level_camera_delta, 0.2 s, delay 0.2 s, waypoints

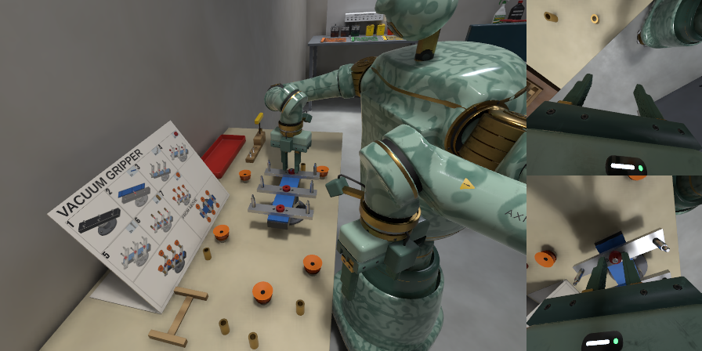R 54 462 732, -1 100 1, 89 1 -45, 27. L 141 384 268, 0 100 1, 93 0 38, 74. Base. Camera 566, -4 55 83, 100 7 0

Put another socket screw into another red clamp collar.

R487472528500485500501 L500500500500500499500 B500500501
